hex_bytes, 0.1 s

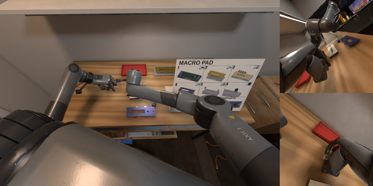R -38 591 476, 0 100 2, 8 -2 100, 9, tips 17 28 108, 26 64 109, 6 44 75, -13 41 66. L -165 546 396, 40 91 4, -91 41 -10, 0, tips 23 -44 81, 23 -47 124, 6 -44 75, -13 -41 67. Head 22 56. Camera 597, 0 83 56, 100 0 0

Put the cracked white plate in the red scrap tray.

7FD7FA7D5800800800E738008008008008008008008008008008008008008027FC800800800FFF800800800800800800800800800800800800800800
